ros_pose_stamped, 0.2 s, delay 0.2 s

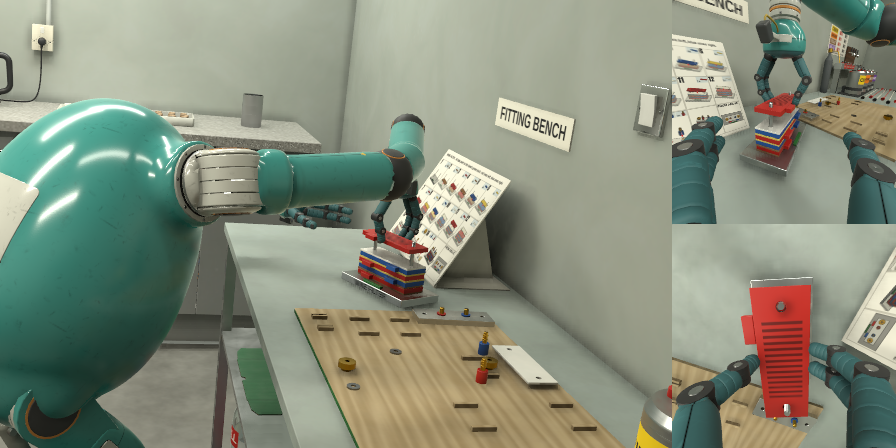R 656 -146 131, 0 0 -100, 98 -18 0, 52, tips 0 -35 146, 12 34 146, -12 34 146. L 621 19 129, 18 -98 -9, -98 -18 0, 126, tips 0 75 145, 12 -74 147, -12 -74 147. Base. Camera -782 -1230 583, 73 64 -24, 67 -73 11
right_pose: {position: {x: 0.6563, y: -0.1460, z: 0.1306}, orientation: {x: -0.768, y: -0.641, z: 0.002, w: 0.002}}
right_gripper: {position: 0.0522}
right_thumb: {thumb_x: 0.0000, thumb_y: -0.0351, thumb_z: 0.1456}
right_index: {index_x: 0.0115, index_y: 0.0343, index_z: 0.1464}
right_middle: {middle_x: -0.0115, middle_y: 0.0342, middle_z: 0.1464}
left_pose: {position: {x: 0.6207, y: 0.0188, z: 0.1290}, orientation: {x: 0.564, y: -0.474, z: 0.519, w: 0.433}}
left_gripper: {position: 0.1261}
left_thumb: {thumb_x: 0.0000, thumb_y: 0.0751, thumb_z: 0.1455}
left_index: {index_x: 0.0115, index_y: -0.0741, index_z: 0.1465}
left_middle: {middle_x: -0.0115, middle_y: -0.0741, middle_z: 0.1465}
base: {forward: 0.0000, left: 0.0000, turn_left: 0.000}

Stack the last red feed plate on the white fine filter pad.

right_pose: {position: {x: 0.6577, y: -0.1456, z: 0.1298}, orientation: {x: -0.768, y: -0.640, z: 0.001, w: 0.002}}
right_gripper: {position: 0.0372}
right_thumb: {thumb_x: 0.0000, thumb_y: -0.0291, thumb_z: 0.1448}
right_index: {index_x: 0.0115, index_y: 0.0301, index_z: 0.1459}
right_middle: {middle_x: -0.0115, middle_y: 0.0300, middle_z: 0.1459}
base: {forward: 0.0001, left: -0.0001, turn_left: 0.000}
